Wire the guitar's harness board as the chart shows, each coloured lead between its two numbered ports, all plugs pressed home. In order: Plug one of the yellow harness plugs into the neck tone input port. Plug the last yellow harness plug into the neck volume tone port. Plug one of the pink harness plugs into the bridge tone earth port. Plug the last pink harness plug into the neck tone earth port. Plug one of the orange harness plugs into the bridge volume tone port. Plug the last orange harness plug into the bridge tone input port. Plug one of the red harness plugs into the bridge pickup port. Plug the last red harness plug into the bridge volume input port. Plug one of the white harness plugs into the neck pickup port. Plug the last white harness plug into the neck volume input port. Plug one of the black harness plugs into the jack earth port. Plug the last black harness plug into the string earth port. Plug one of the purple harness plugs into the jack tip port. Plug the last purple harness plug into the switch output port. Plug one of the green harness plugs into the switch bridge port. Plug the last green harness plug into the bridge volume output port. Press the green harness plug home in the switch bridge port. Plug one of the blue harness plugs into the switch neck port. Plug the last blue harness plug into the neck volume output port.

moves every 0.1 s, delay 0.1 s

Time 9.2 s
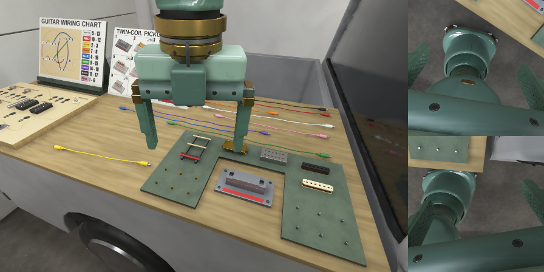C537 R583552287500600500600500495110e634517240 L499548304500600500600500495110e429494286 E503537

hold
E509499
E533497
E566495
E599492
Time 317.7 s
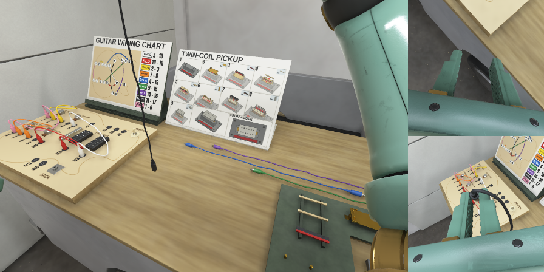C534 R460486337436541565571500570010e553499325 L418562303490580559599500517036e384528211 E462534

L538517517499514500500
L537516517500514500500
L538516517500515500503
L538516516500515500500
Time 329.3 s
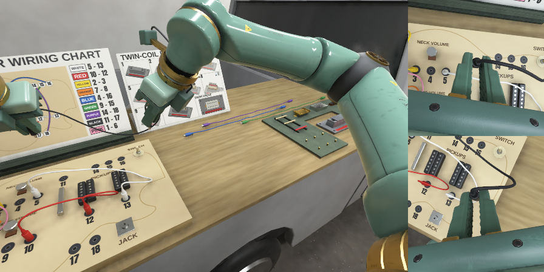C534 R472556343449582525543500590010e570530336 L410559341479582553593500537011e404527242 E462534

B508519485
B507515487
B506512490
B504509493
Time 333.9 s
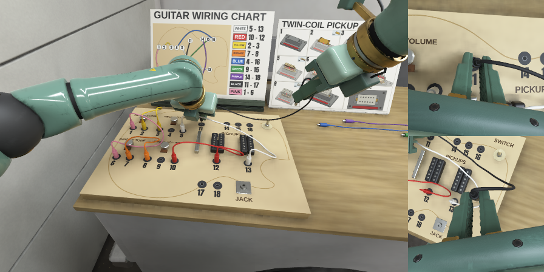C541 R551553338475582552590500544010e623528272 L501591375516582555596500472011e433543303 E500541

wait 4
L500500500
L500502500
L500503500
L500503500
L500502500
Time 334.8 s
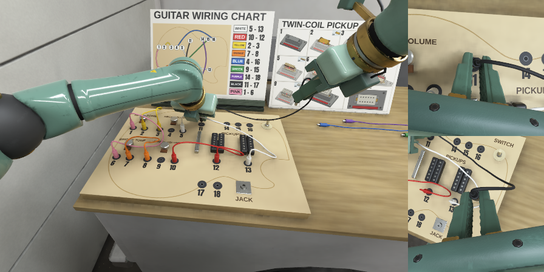C541 R551553338475582552590500544010e623528272 L501592375516582555596500472011e433544303 E500541

L500502499
L500502499e500498500
L500503499
L500503500
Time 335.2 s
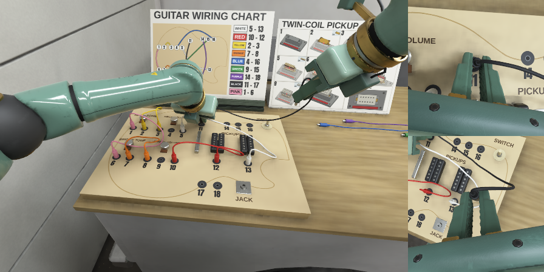C541 R551553338475582552590500544010e623528272 L501593375516582555596500472011e433544303 E500541

L500504500
L500504500
L500505500
L500507500
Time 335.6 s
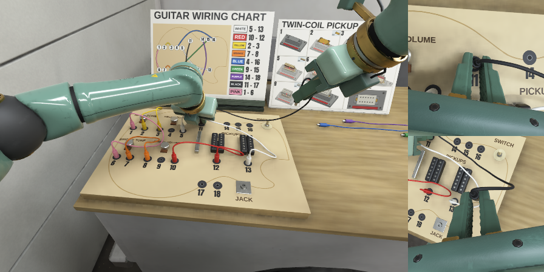C541 R551553338475582552590500544010e623528272 L501594375516582555596500472011e433545303 E500541

L500508500
L500508500
L500508500
hold
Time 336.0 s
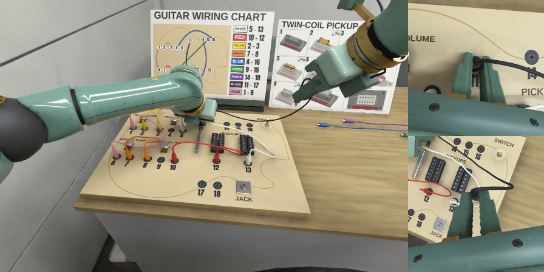C541 R551553338475582552590500544010e623528272 L501596375516582555596500472011e433545303 E500541

hold
L500503500
L500501500
L501500500
L501498500500499500500
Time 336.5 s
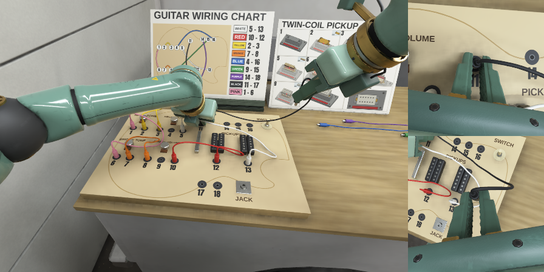C541 R551553338475582552590500544010e623528272 L501596375516582555596500472011e433545303 E500541

L501497500
L501496500
hold
hold
L501497500
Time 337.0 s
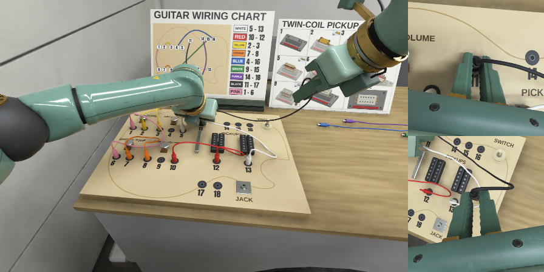C541 R551553338475582552590500544010e623528272 L501596375515582555596500473011e434545303 E500541

L501498500501500499514
L501499500501500499511
hold
hold
L499499499
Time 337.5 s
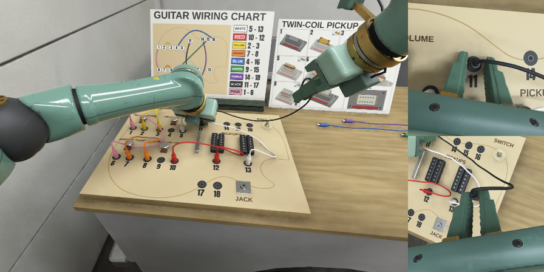C541 R551553338475582552590500544010e623528272 L501596375516582555596500473022e433545303 E500541

hold
hold
hold
L500498498
L499495497
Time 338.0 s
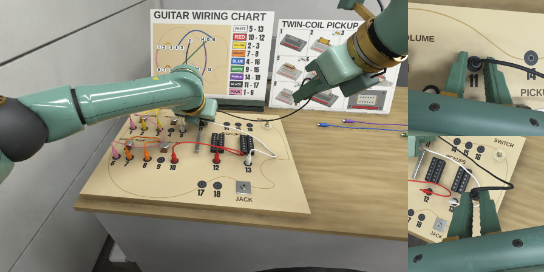C541 R551553338475582552590500544010e623528272 L501596375516582555596500473022e433545303 E500541

L498491495
L497488492
L497484489
L495481487500500500505
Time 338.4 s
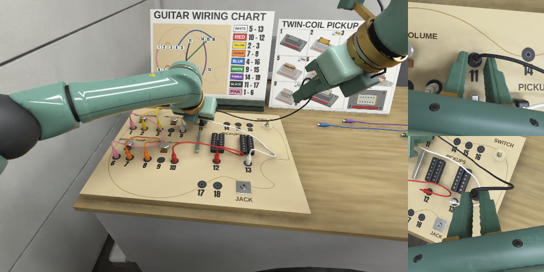C541 R551553338475582552590500544010e623528272 L500592373516582555596500473022e431543303 E500541

L492478486
L488477485500500500503
L484474486
L481472486501500500506e477481492
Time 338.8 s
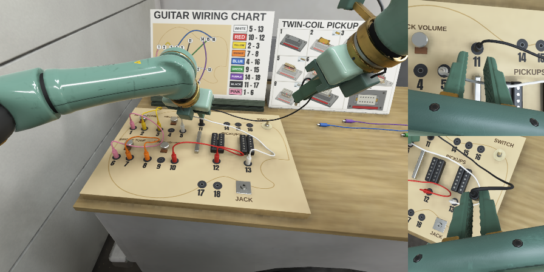C541 R551553338475582552590500544010e623528272 L497583367516581556596500473022e425538301 E500541

L479470486
L477469486501500500503
L476469486
L476470486
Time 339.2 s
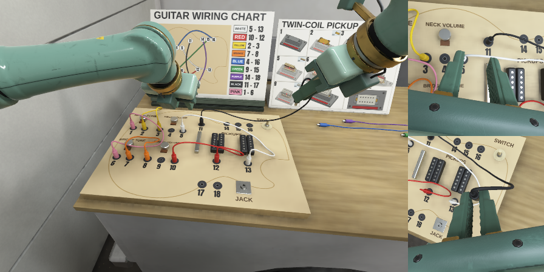C541 R551553338475582552590500544010e623528272 L488571361516580557596500473029e414531298 E500541

L476470486501501500500
L478472486501501500503
L481476488
L485480491500499500500
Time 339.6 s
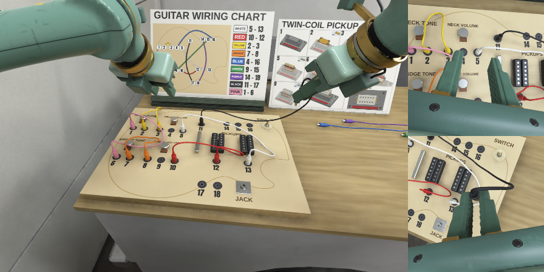C541 R551553338475582552590500544010e623528272 L478558355517579559596500472032e404525292 E500541

L489486494
L493491496500500500500
L496496497
hold
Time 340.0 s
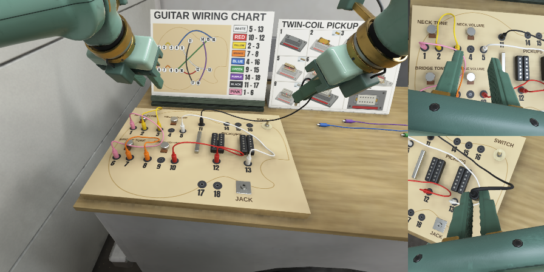C541 R551553338475582552590500544010e623528272 L473552353517579559596500473032e400522288 E500541

hold
hold
R498500497
R496501494500501500500
R492503491501503500500
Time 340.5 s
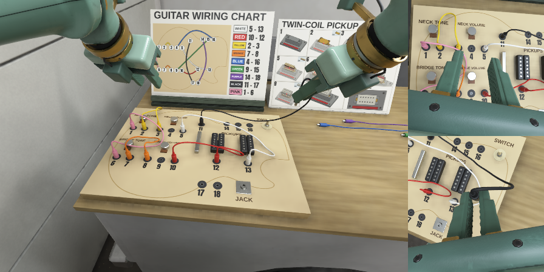C541 R550553338475582552590500544010e623528272 L473552352517579559596500472032e400522288 E500541

R489505487501504500500
R485507483501504501500
R483507480501505501500
R481508478501505501500
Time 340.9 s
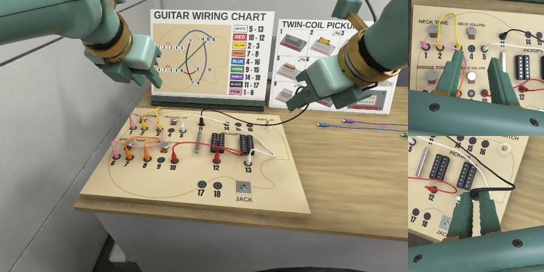C541 R546555332477581554592500539010e622527273 L473552352517579559596500472032e400522288 E500541

R480508477501505500500
R479509479501506500500
R478510481501506501500
R477511485501505501500 L500499500
